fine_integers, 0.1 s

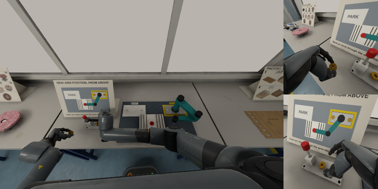R 459 277 55, -4 51 -86, 100 -3 -7, 33, tips 17 12 124, 27 80 125, 6 44 75, -13 40 66. L 371 450 59, 34 -32 -88, -56 -83 9, 11, tips 17 -27 123, 25 -64 125, 6 -45 64, -14 -42 56. Base. Head -4 49. Camera 128 -5 688, 66 -4 -75, -7 -100 0
45882,27726,5481,-19470,-18519,-4600,3277,1691,1246,12359,2654,7988,12527,560,4357,7527,-1310,4006,6625,37139,44984,5931,27366,-8067,6270,1138,1706,-2681,12327,2508,-6435,12467,560,-4503,6368,-1352,-4237,5647,0,0,0,-653,8517

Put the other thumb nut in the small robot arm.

45822,28248,4566,-19469,-18520,-4601,2926,1691,1646,12359,2654,7488,12527,560,4433,7481,-1298,4007,6704,37139,44986,5956,27368,-8067,6273,0,2022,-4513,11808,2408,-4735,11871,560,-4511,6370,-1341,-4241,5639,7,0,3,-669,8518
